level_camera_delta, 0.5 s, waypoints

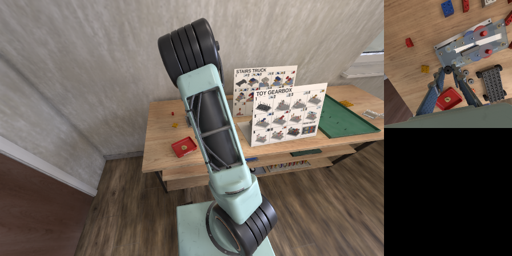R -8 503 579, 0 100 1, 100 0 9, 23. Base. Head -8 48. Camera 604, 0 74 67, 100 0 0

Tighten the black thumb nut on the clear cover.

R499500500500499500510 E501499
